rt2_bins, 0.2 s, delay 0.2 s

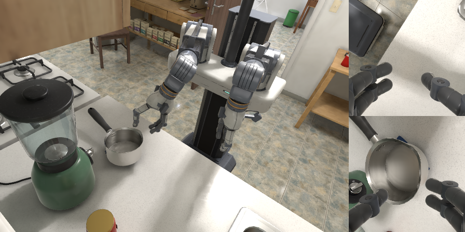R 627 0 143, 35 -28 -90, -70 56 -45, 47, tips 0 -32 145, 12 31 146, -12 31 146. L 525 250 170, 0 0 -100, 85 52 0, 36, tips 0 27 145, 12 -26 146, -12 -26 147. Camera 1057 372 688, -65 -39 -65, -60 79 12

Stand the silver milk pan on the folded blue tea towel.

0 126 129 142 128 128 128 160 128 128 128 128 128 128 128 128 128 128 128 128 128 128 128 183 128 128 128 128 128 128 128 128 128
